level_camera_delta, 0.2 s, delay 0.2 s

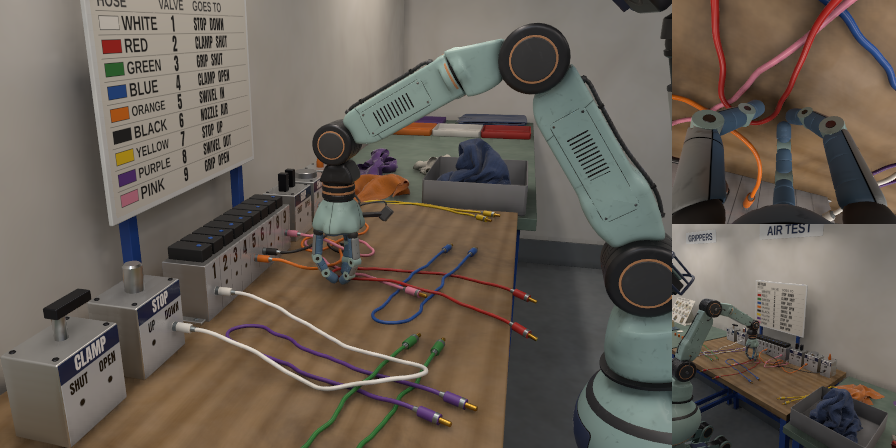R 2 438 1059, 0 100 0, -35 0 -94, 21, tips 0 -34 146, 10 6 146, -9 5 147. Base. Camera 461, 0 30 95, 100 1 0

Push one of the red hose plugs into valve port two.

R500511500500500500501t500500500i500500500m500500500 B500500500
